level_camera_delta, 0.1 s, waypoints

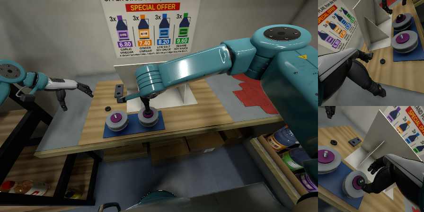R -53 374 339, 0 100 0, -16 0 99, 44, tips 15 17 124, 24 76 125, 7 76 126. L -370 384 365, 0 100 0, -65 0 -76, 96, tips 15 12 123, 24 -105 124, 7 -106 125. Base. Camera 527, 0 75 66, 100 0 0

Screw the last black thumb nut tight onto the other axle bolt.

R507499499500501500501t500500500i500500500 L504502504499500500499t500495501i500504500m500503500 B500500500
